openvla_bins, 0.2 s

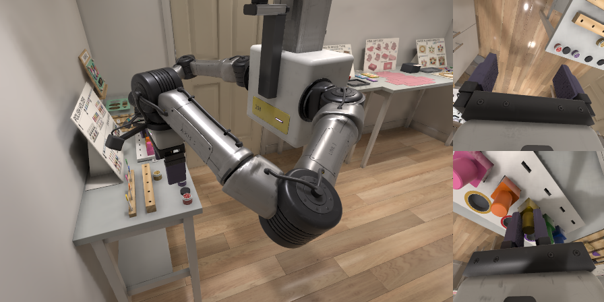R -374 -77 1123, 0 85 53, -97 -14 22, 19. L -130 31 543, 0 85 53, -47 -47 74, 94. Base. Camera 601, 0 -85 -53

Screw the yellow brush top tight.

128 128 128 128 128 128 93 128 128 128 128 128 128 255 128 128 128
